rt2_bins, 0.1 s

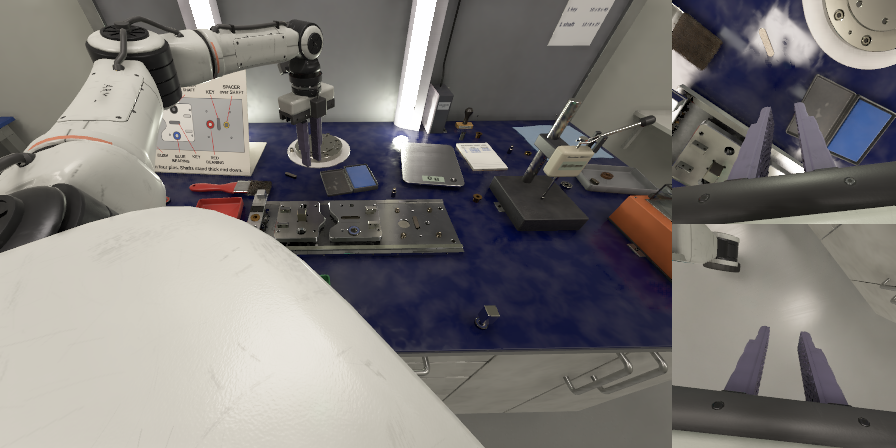R 349 -236 179, 0 0 -100, 100 2 0, 35. L 455 590 92, 0 -1 -100, 99 16 0, 26. Base. Head 52 46. Camera 120 63 486, 43 55 -72, 78 -62 0

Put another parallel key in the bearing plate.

0 128 128 128 128 128 128 186 123 141 126 128 128 138 203 128 128 128 128 128
